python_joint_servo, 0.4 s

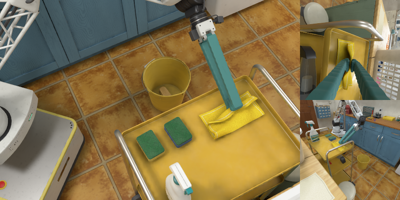R joints -34 39 86 -67 66 27, 1071 273 851, 59 -62 -52, 36 -38 85, 4. Torso joints 171. Camera 1022 -370 1963, -19 45 -87, 95 32 -5
arm.servo_j([-0.599, 0.675, 1.493, -1.176, 1.148, 0.469])
arm.gripper.move(0.004)
torso.move(0.171)

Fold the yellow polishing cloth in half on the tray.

arm.servo_j([-0.607, 0.685, 1.492, -1.189, 1.166, 0.486])
arm.gripper.move(0.006)
